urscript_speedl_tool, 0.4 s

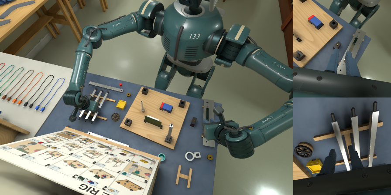R -324 750 388, 8 97 25, -95 0 31, 30. L 218 620 247, -6 77 64, 100 0 10, 17. Base. Camera 805, -5 86 51, 100 6 0

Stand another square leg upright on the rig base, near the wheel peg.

speedl(in_tool([-0.002, -0.003, 0.020, 0.00, 0.00, 0.00]), a=5) # right
rq_move(184) # right
speedl(in_tool([0.000, 0.000, 0.000, 0.00, 0.00, 0.00]), a=5) # left
rq_move(215) # left
set_base([0.000, 0.000, 0.000])
